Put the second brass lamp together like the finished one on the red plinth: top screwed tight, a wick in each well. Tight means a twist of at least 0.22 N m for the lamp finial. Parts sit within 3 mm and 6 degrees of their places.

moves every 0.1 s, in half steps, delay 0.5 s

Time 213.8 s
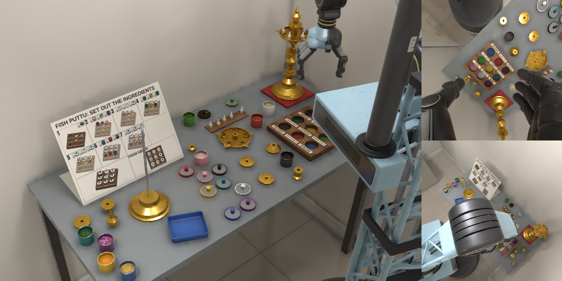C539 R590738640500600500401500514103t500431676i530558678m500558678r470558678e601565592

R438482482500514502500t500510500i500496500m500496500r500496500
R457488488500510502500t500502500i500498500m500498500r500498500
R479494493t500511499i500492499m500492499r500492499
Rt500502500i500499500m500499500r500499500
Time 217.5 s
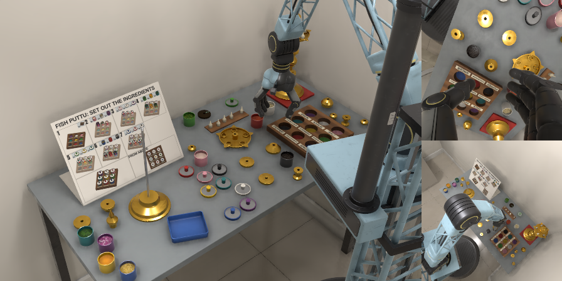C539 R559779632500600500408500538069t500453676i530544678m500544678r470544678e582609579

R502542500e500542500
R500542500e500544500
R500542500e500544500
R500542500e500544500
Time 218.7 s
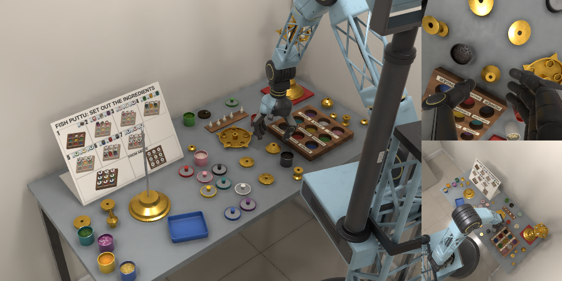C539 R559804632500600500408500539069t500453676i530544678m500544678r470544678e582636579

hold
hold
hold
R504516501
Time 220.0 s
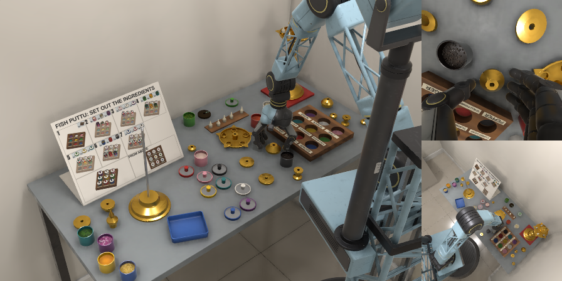C539 R560815632500600500408500538066t500454676i530543678m500543678r470543678e581644583

Rt500503499i500505500m500497499r500505500
Rt500501499m500494499
Rt500506499i500498500m500491500r500497500
hold
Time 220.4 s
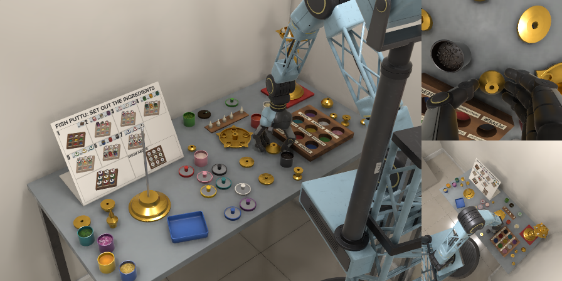C539 R560816632500600500408500538052t500462676i530532678m500537678r470532678e581644583

R498502500
R489504494m500493499r500499500
R478504487
R472504484
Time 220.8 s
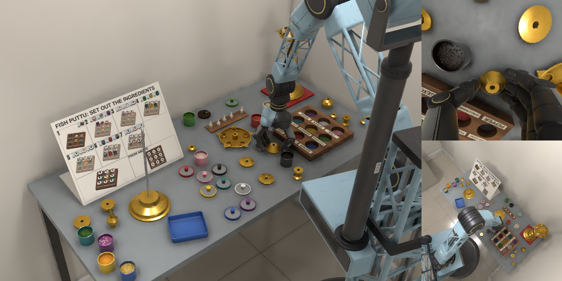C539 R560816632500600500408500538052t500463676i530533678m500538678r470532678e580644583

R476504487t500505499m500495499
R485504492t500502500m500498500
Rt500499500m500501500
Ri500501500r500501500
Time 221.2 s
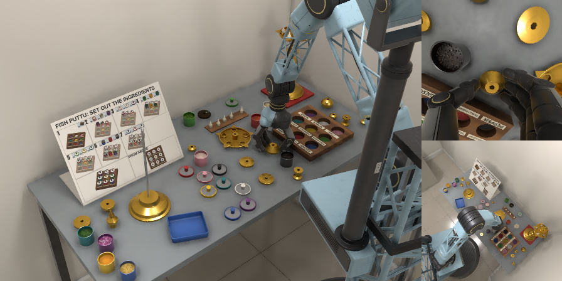C539 R558816631500600500408500539051t500463676i530531678m500537678r470530678e579644582

Rt500499500i500502500m500501500r500502500
Rt500499500m500502500
Rt500497500i500504500m500504500r500504500
Rt500493500i500509500m500508500r500509500
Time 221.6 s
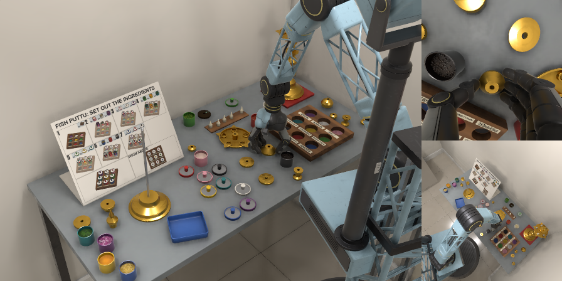C539 R555816629500600500408500539054t500461676i530531678m500538678r470531678e577644581

Rt500489500i500511500m500512500r500512500
Rt500489499i500509500m500512500r500512500
Rt500491499i500506500m500509500r500510500
R500502500t500497500i500505500m500506500
R500496500t500502500m500503500r500505500
R500486500t500504501r500503501
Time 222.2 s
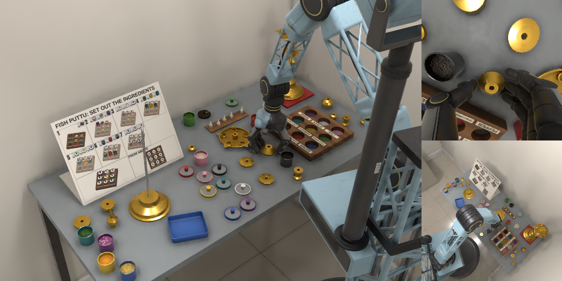C539 R555816629500600500408500539064t500456676i530539678m500543678r470538678e577645581

R500468500i500500501m500497500r500499500
R500454500i500499500m500494500r500497500
R500444500m500493500r500496500
R500444500t500501500
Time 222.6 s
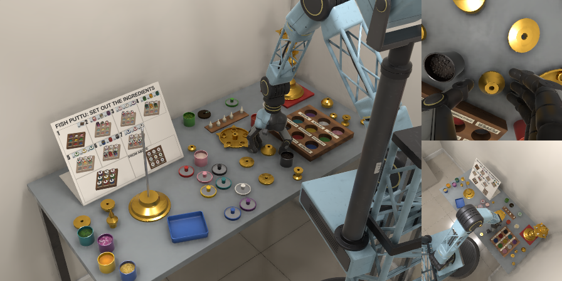C539 R555816629499600500408499539080t500449675i530545678m500552678r470547678e578644581

R500452500
R500464500
R500482500
hold
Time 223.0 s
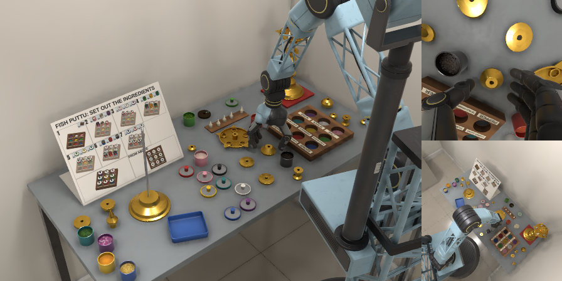C539 R555806629499600500408499538071t500453676i530545678m500546678r470546678e581639576

R500500500
hold
Rr500501500
Rt500493502i500510502m500506502r500511502
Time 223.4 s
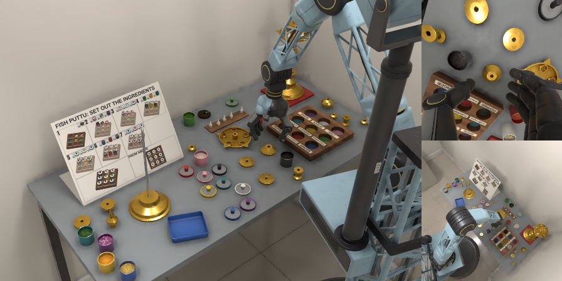C539 R555800629500600500408499539069t500453676i530545678m500545678r470545678e584635571

Rt500478504i500532502m500521504r500534501
Rt500464502i500553495m500533502r500564488
Rt500462498i500559484m500533499r500558485
Rt500475497i500546479m500526496r500540483
Ri500524486r500521486
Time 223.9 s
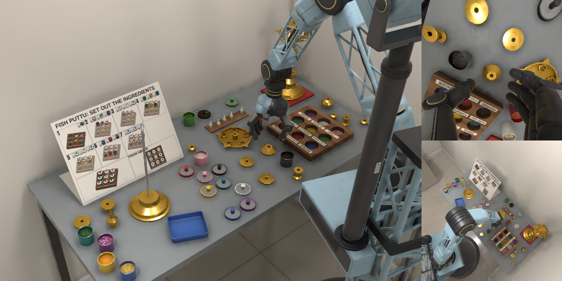C539 R555800629500600500408500539071t500452676i530547678m500546678r470547679e583635571

Rt500492497i500513490r500508493
Rt500496499i500507494r500509492
R500500500500496500500t500497499m500501500r500505496
R500500500500482500500r500505496
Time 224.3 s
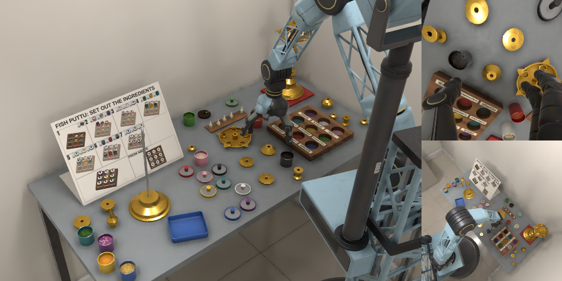C539 R555800629500600500408500539152t500412678i530615665m500586679r470616664e583635571

R500502500498462500500r500503497
R500504502498444500500
R500506502498430502500r500502498e519504521
R500504500498424502500r500504496
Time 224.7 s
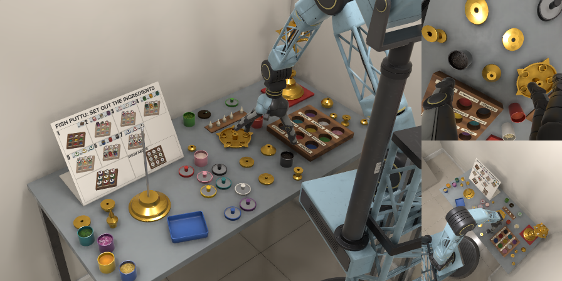C539 R555800629500600500407500538153t500407676i530624658m500590678r470622660e584635571

R500504500496424499500t500502500m500498500r500503497
R500506500496424499500t500505500m500495500
R498508500496424499500t500508500m500492500
R500508498496424499500t500510500m500490500
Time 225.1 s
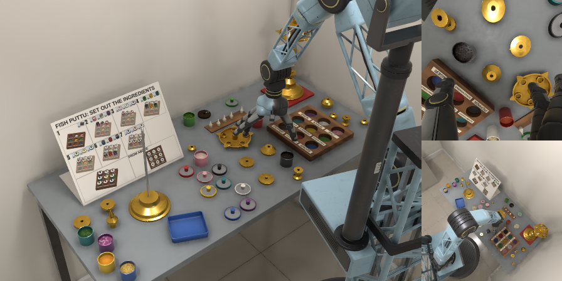C539 R555801629500600499400500502153t500407676i530624657m500591678r470622660e587636574

R500510500496424497500t500510499m500490500
R500514500496426497500t500509499m500490500
R500516500496426497500t500507499m500490499
R501518496498430498500t500506500m500489500
